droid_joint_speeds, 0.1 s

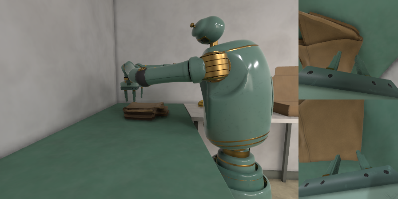R joints 110 20 -96 48 -114 108 -124, 678 -192 125, -1 7 -100, 89 46 3, 49. L joints 96 -1 -64 52 109 -116 12, 639 -21 121, 6 -17 -98, 97 24 2, 42. Torso joints 206. Base. Camera 69 935 259, 41 -90 -12, -91 -41 -1

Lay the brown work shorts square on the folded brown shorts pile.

[0.05, 0.31, -0.01, 0.63, -0.01, -0.05, -0.12, 0.53, -0.04, 0.14, -0.07, 0.39, 0.17, -0.13, 0.33, 0.57, 0.000, 0.000, 0.000, 0.00]
